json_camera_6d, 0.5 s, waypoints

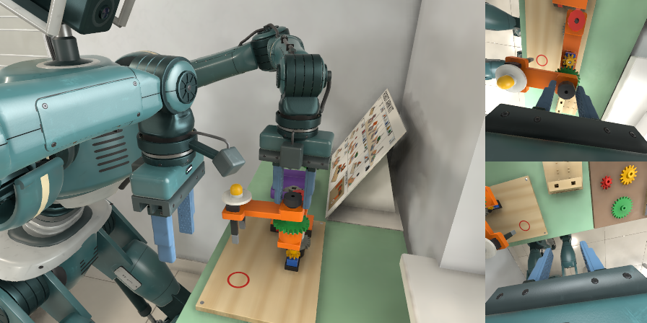R -88 104 473, 0 91 42, -26 40 -88, 52. L 86 63 601, 0 90 43, 94 14 -30, 39. Base. Camera 1253, 0 -91 -42
{"right": {"position": [-0.088, 0.104, 0.473], "rotation": [0.966, 0.109, -0.233, -0.257, 0.405, -0.878], "gripper": 0.052}, "left": {"position": [0.086, 0.063, 0.601], "rotation": [0.334, -0.404, 0.852, 0.943, 0.140, -0.303], "gripper": 0.039}, "base": [0.000, 0.000, 0.000]}

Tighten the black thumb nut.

{"right": {"position": [-0.088, 0.103, 0.473], "rotation": [0.966, 0.109, -0.233, -0.257, 0.405, -0.878], "gripper": 0.052}, "left": {"position": [0.086, 0.063, 0.601], "rotation": [0.425, -0.388, 0.818, 0.905, 0.179, -0.385], "gripper": 0.022}, "base": [0.000, 0.000, 0.000]}
